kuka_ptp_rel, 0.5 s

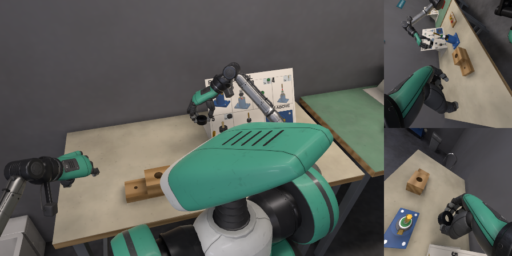R joints 75 43 -35 90 88 -95 -26, 543 -196 213, -1 -2 -100, 44 90 -2, 34, tips 15 22 124, 21 71 126, 4 71 126, -12 64 122, -28 66 109. L joints 47 101 -20 125 126 -57 -67, 426 271 229, 49 4 -87, -9 100 -1, 41, tips 16 -9 125, 15 -84 126, 7 -44 74, -9 -40 66, -21 -39 60. Torso joints 230. Base. Camera -217 224 879, 69 -34 -64, -45 -89 0

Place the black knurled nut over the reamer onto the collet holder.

R: PTP_REL {A1 0.20, A2 5.96, A3 2.05, A4 8.11, A5 15.59, A6 -6.93, A7 -8.20}
R: GRIP(19.0)
L: PTP_REL {A1 -0.05, A2 -0.05, A3 0.01, A4 0.02, A5 -0.08, A6 0.02, A7 0.05}
L: GRIP(40.3)
